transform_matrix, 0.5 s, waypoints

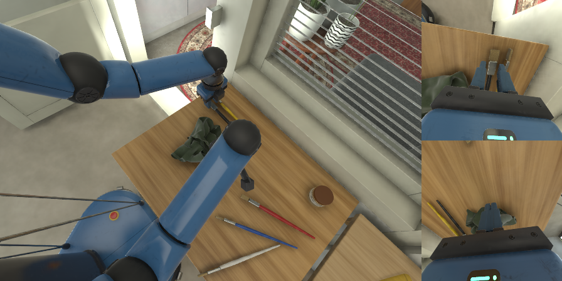R 486 -89 89, 0 14 -99, -100 1 0, 1. L 649 119 34, 14 6 -99, 99 0 14, 27. Base. Camera 293 -200 679, 35 27 -90, 76 -65 9
right matrix: -0.006 -1.000 -0.004 0.486 -0.990 0.005 0.143 -0.089 -0.143 0.005 -0.990 0.089; gripper: 0.001
left matrix: -0.010 0.990 0.142 0.649 0.998 0.002 0.060 0.119 0.059 0.143 -0.988 0.034; gripper: 0.027
base: 0.000 0.000 0.000

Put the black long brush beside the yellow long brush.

right matrix: -0.006 -1.000 -0.003 0.486 -0.990 0.005 0.142 -0.089 -0.142 0.004 -0.990 0.089; gripper: 0.004
left matrix: -0.001 0.990 0.143 0.615 1.000 0.001 0.001 0.129 0.001 0.143 -0.990 0.076; gripper: 0.052
